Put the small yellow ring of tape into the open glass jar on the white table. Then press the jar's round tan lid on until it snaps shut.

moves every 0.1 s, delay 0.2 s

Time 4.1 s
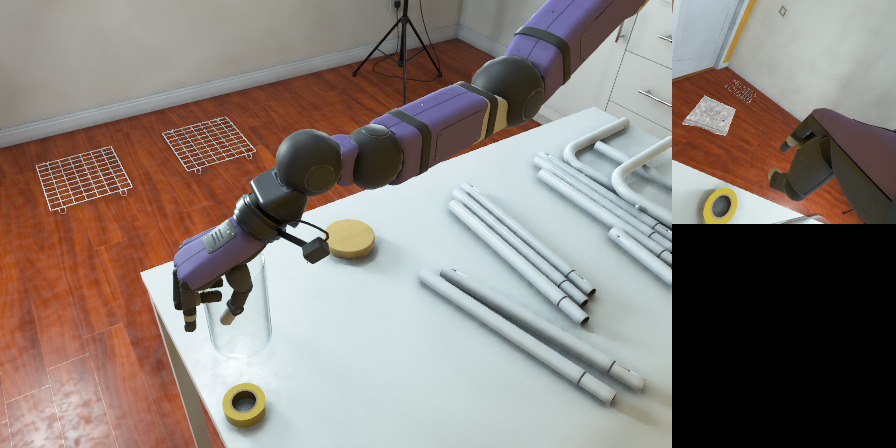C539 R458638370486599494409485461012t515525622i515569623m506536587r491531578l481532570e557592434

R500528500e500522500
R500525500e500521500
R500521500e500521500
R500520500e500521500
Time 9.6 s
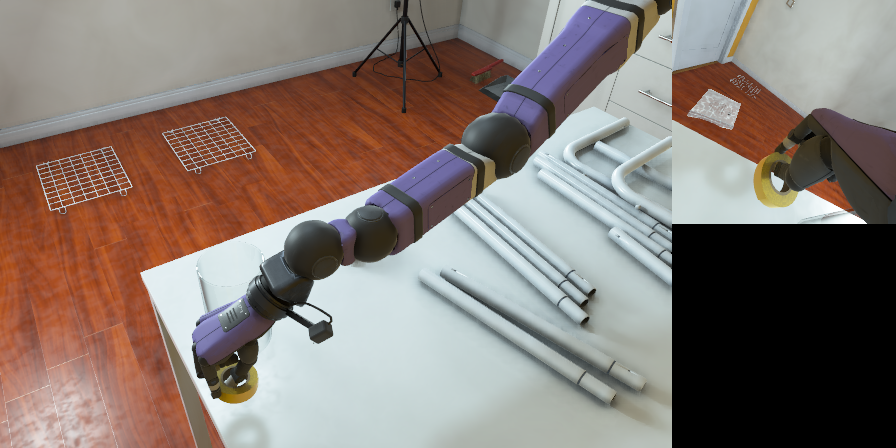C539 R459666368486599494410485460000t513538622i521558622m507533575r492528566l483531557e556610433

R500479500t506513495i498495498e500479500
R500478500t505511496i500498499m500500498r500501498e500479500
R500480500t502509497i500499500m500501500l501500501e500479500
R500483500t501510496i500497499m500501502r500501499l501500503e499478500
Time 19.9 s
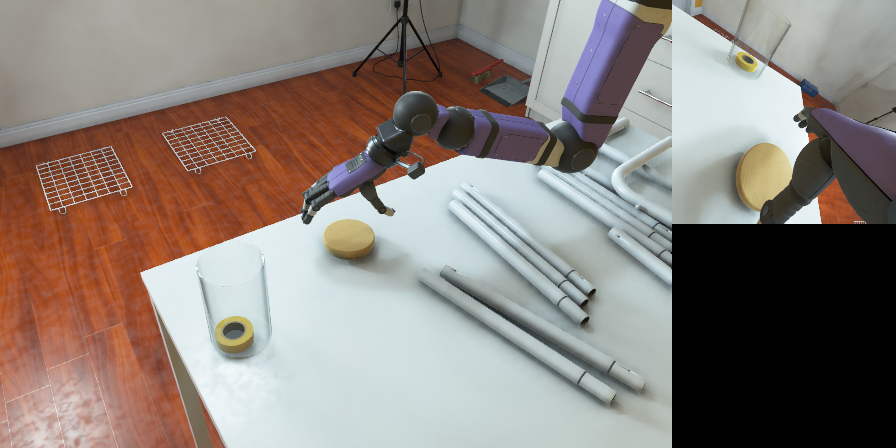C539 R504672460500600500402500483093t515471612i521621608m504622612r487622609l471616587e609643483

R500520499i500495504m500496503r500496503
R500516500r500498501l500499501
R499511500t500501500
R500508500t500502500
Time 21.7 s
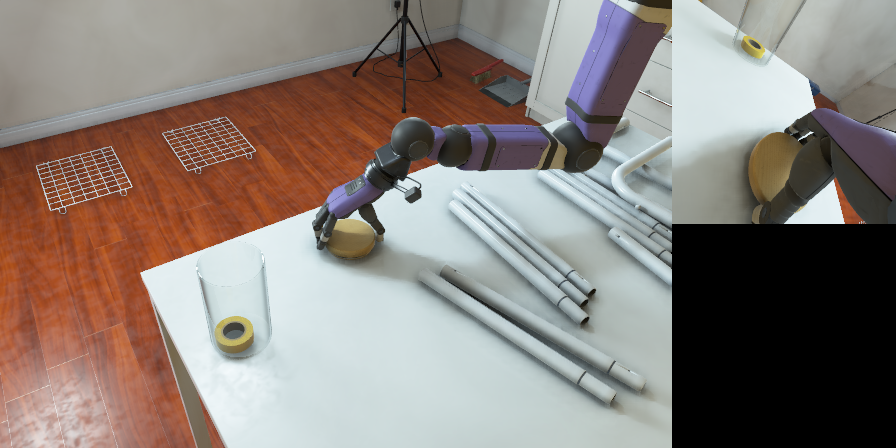C539 R504682460500600500402500483093t515482618i521603619m504598623r488597620l472594602e611644483

Rt502547499i500476502m500484500
R499497500t502548498i499474502m500481499r500493501l500498501
R498486499r500492501
R495473496500500502500t501548497
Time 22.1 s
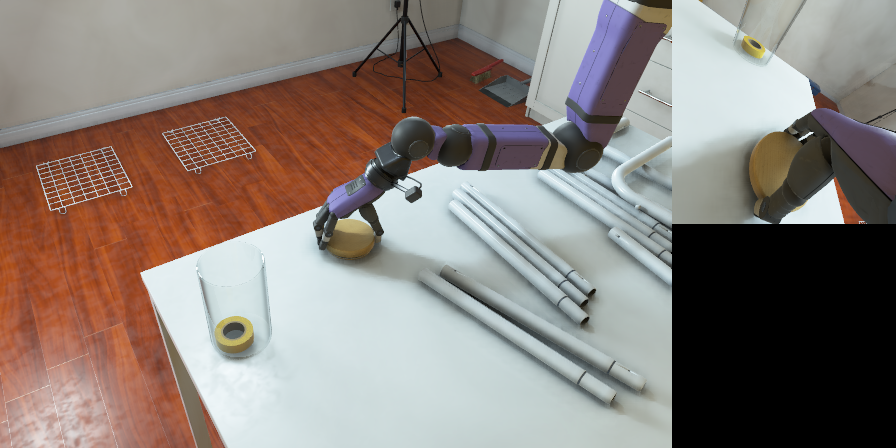C539 R504682460500600500402500483092t515491622i521597621m504598623r488596619l472594602e611644483

R489462490499499505500
R483457483498498508500t499549494i499478501m501477498r502490501l500497501
R479456478498497510500t498546496i499480501m501478498l500495502
R478457476498497510500t497544496i499482501m501479498
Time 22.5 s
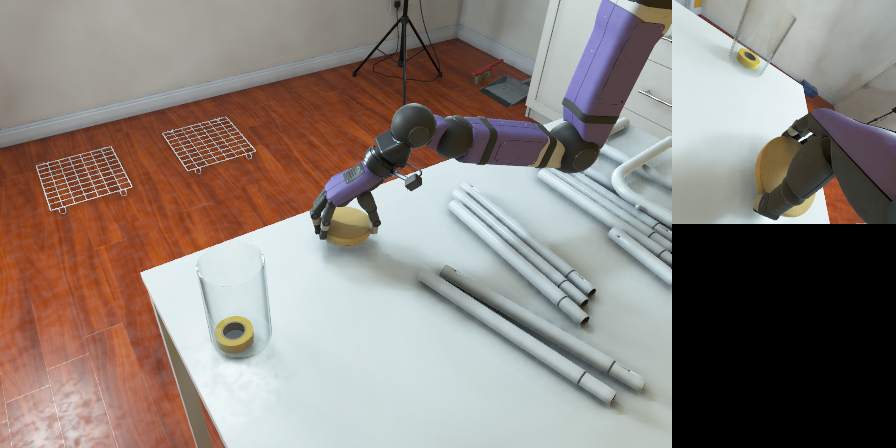C539 R501670457495600499402495482085t517494622i521590622m504596623r486596619l472592603e607643482

R480457475497497510500t497543497r503491501l500498501
R481457474496497511500
R483458473496497511500t497543497m501480499
R481461470497497509500
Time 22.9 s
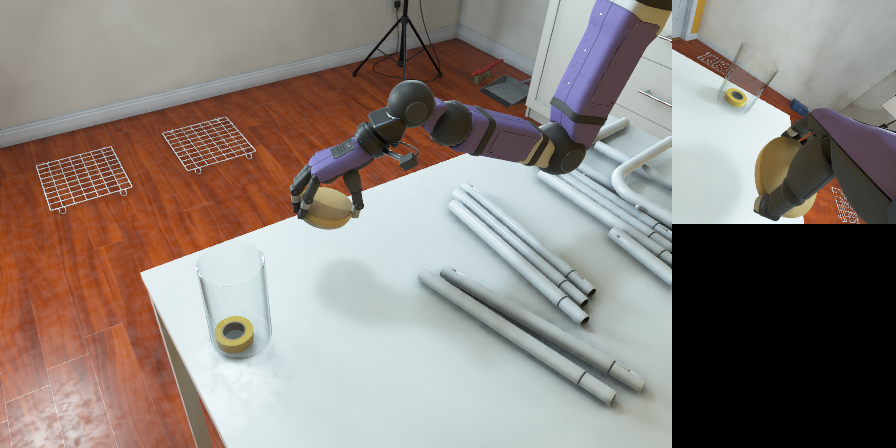C539 R491651447480598495405480478084t516493622i522590623m504595623r486596620l472588605e598641478

R477467466497497506500
R472475462498496504500
R469485460499495500500
R467492458500495497500
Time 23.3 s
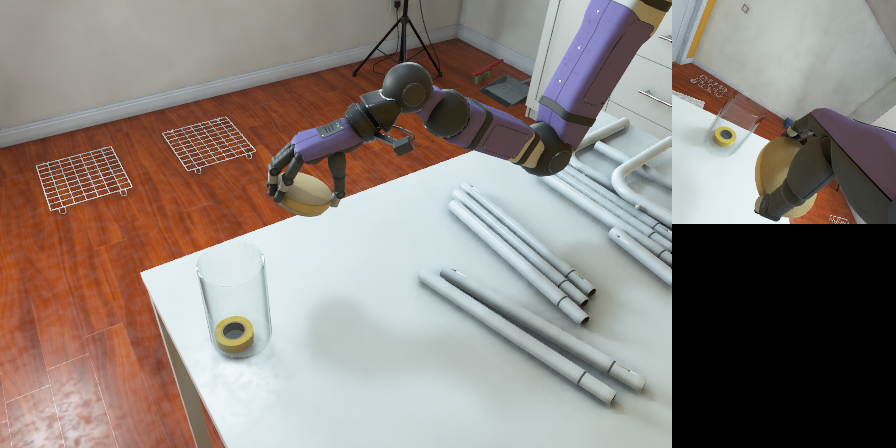C539 R482636433470595489409468475085t516493622i522590623m504595623r487596620l472588605e587637471

R466497457501495495500t496543497i498483501r503490501
R469499458501495494500
R474499464501496494500
R481499471501496495500t498546496i498482501m501479499r503489501
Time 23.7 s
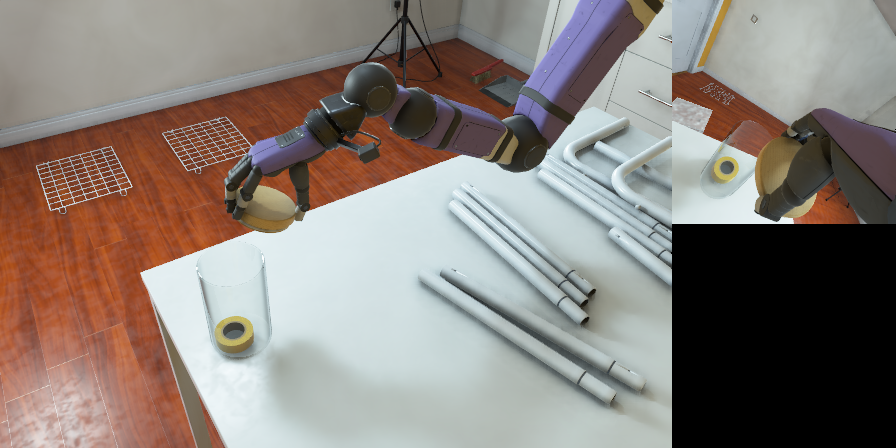C539 R468633415475596488409473468085t515493622i522590623m504595623r487596619l472588605e571626462

R487499478501497496500t500549495i498480500m501478498
R491499485500498497500r503488501
R495499492m500478498
Rt500548495i498482500
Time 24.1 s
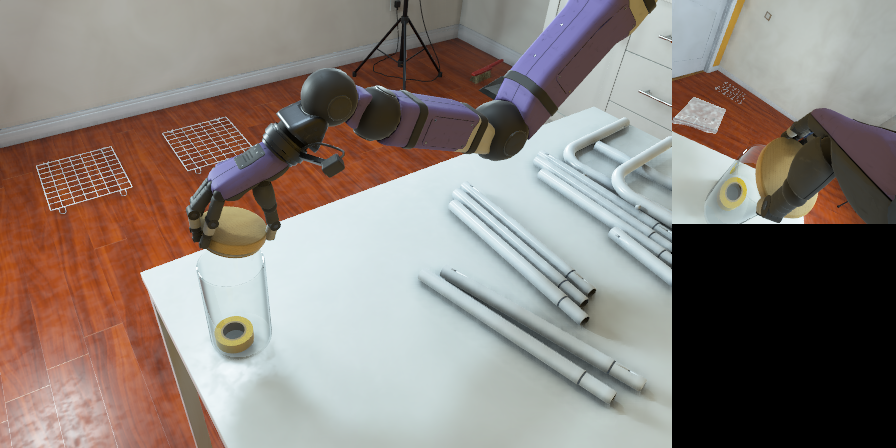C539 R460633404483598488409480463084t513493622i522589623m505595623r487596619l472588605e562618456

Rt500546496i498483501m500479498
Rt500544497i497484501
R500502499t500543497r503489501
R501507494t501547496i497482501r503488501
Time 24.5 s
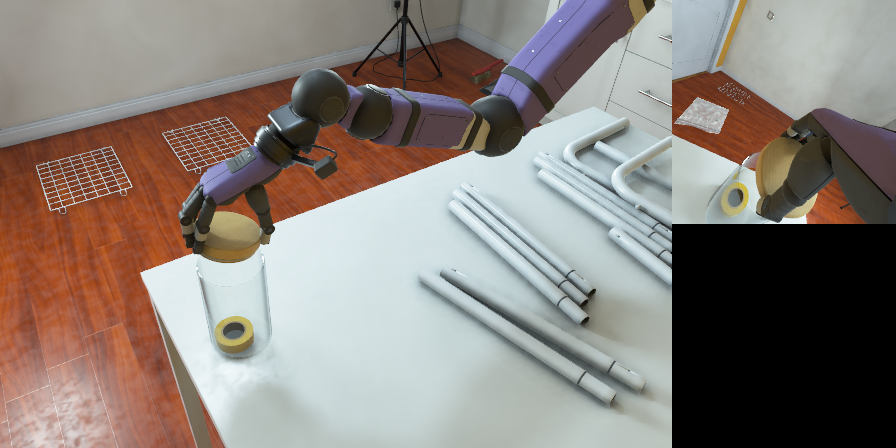C539 R459633403484598488409480463085t514493622i522589623m504595623r487596619l472588605e561617456

R501512490t501549495i498481500m501479498
R501513492501500499500
R501510497t501549495m501478498
R501507500501500498500t501548495i498482500r502488501
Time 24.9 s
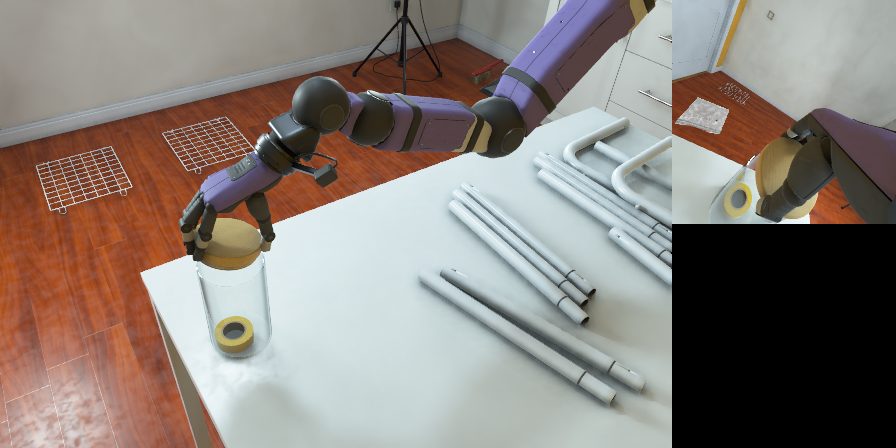C539 R460636400484598488409480463084t514492622i521589623m504595623r487596619l472588605e562617455

R502506501501500497500t501546496i498483501m501479499
R500504501502500496500t500544497i498484501
R500504501503500494500
R498504499503500493500t500547495i498482500
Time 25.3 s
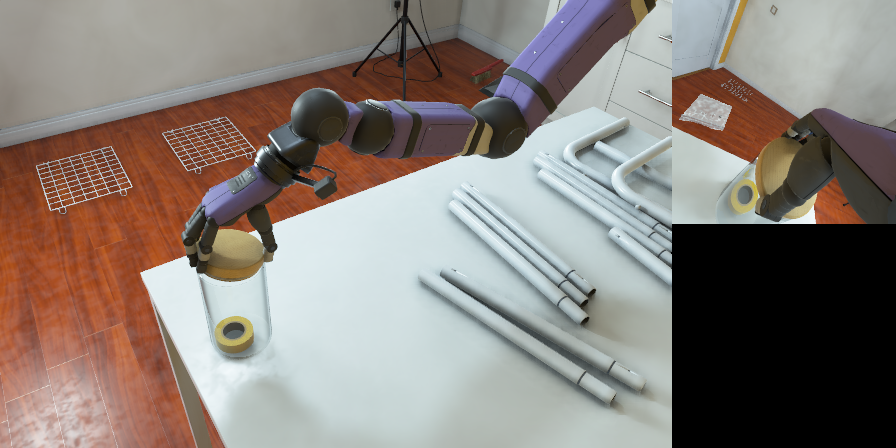C539 R460639400487599489409484463085t515493622i521590623m504595623r487596619l472588605e562616454

R498505499503500493500
R498505499503500494500
R499504500503500495500
R500504500502500496500t498546496i498482501r503488501
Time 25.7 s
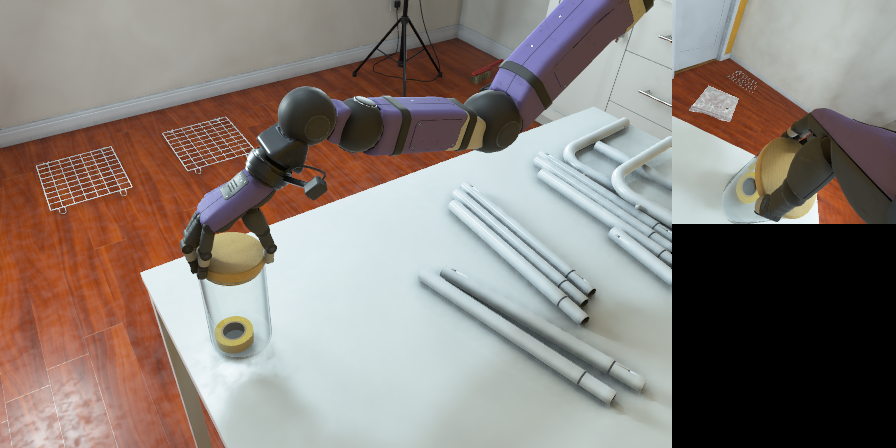C539 R460642400497600494408495462084t516493622i521589623m504595623r487596620l472588605e557612453

R501504500t498544496i498483501
R501503500501500499500
Rt498546495i498481500m501478498r503487501
hold
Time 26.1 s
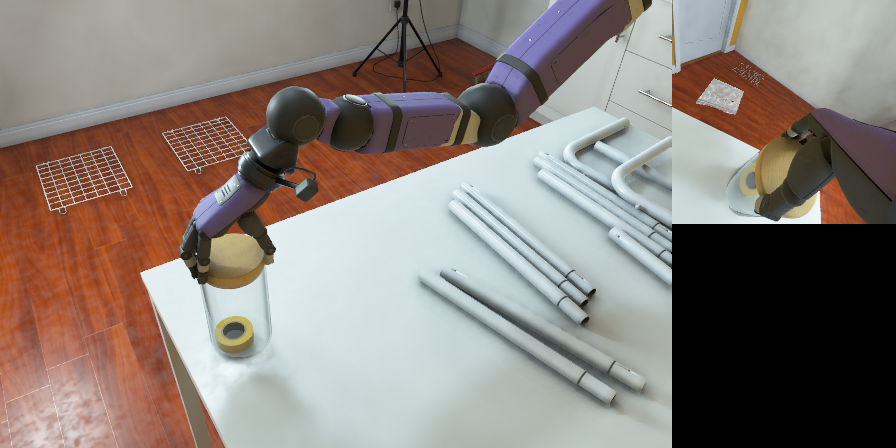C539 R460643400502600496407500462084t516493622i521590623m504595623r487596620l472588605e556609452

hold
R502504501
R503507501
R504510502t497544496i498483501
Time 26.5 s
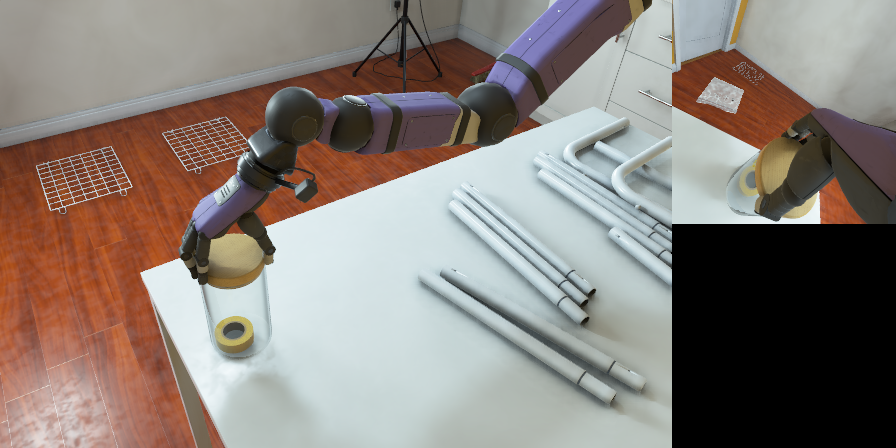C539 R460643400502600497407501462084t516493622i521589623m504595623r487596619l472588605e556609451

R505513503
Rt497542497i498484501
R505512503t498545496i498482501r503486501
Rt498546495i498481501
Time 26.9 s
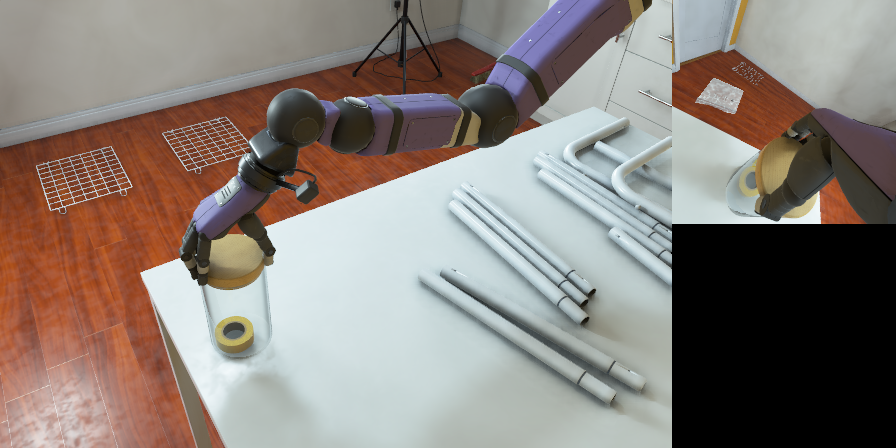C539 R460643400501600496408500462085t515493622i521590623m504595623r488596619l472588605e557610452

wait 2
R504509502
R503507502
R502504501
R502502501
hold
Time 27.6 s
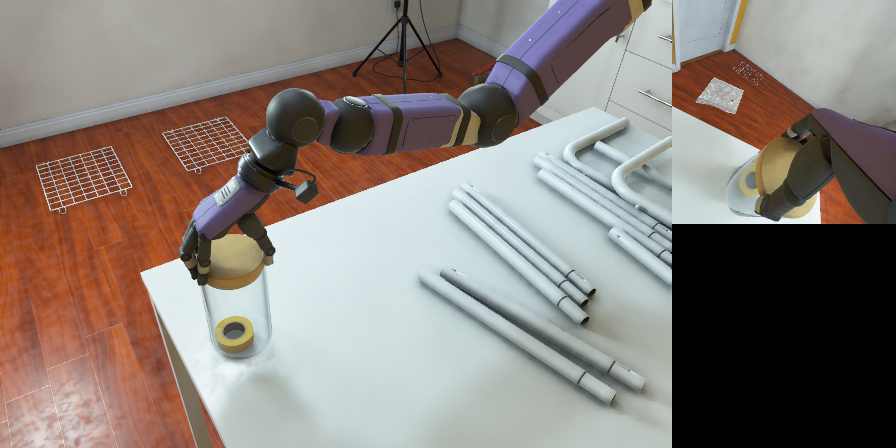C539 R460643400502600497407500462084t515493622i521590623m504595623r488596619l472588605e556610452

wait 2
Rt498536499i498486501m502483499r502490501
Rt499512501i499495500m501494500r501496501
Rt500499500i500501500m500501500r500501500l500501500
R501502500t500498500i500502500m499502500r500502500l500502499
Rt500497499i500503499m500503500r500503500l500503499
Rt500496498i500503499m500504500r500504500l500504498
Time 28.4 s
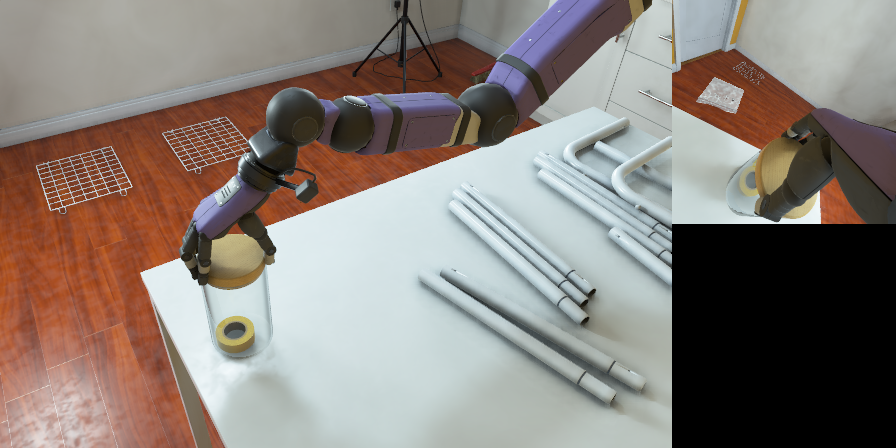C539 R460643400502600497407501462088t515491622i521591622m504596623r487597619l472588605e556610452

Rt500491495i500518494m500515496r500514496l500513493
Rt500485494i500526487m500517493r500515494l500517490
Rt499490496i500520490r500513494
Rt500497498i500508494l500510493
